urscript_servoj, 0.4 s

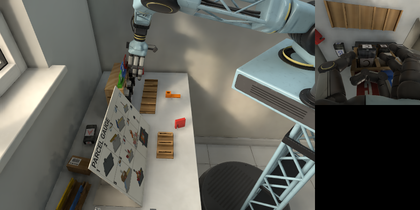R joints -52 74 -58 94 -93 -64 3, 757 234 180, 3 21 -98, -74 66 12, 68, tips 0 -47 176, 30 67 179, 0 44 178, -30 -25 119. Torso joints 730. Base. Camera -110 814 840, 57 -48 -67, -65 -76 0
servoj([-0.9012, 1.2989, -1.0172, 1.6391, -1.6270, -1.1199, 0.0526])
rq_move(141)
set_thumb([0.000, -0.047, 0.176])
set_index([0.030, 0.067, 0.179])
set_middle([0.000, 0.044, 0.178])
set_ring([-0.030, -0.025, 0.119])
set_torso([0.730])
set_base([0.000, 0.000, 0.0000])

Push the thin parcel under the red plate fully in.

servoj([-0.9048, 1.2835, -1.0143, 1.6973, -1.6149, -1.1126, 0.0006])
set_middle([0.000, 0.043, 0.179])
set_base([0.000, 0.000, 0.0006])
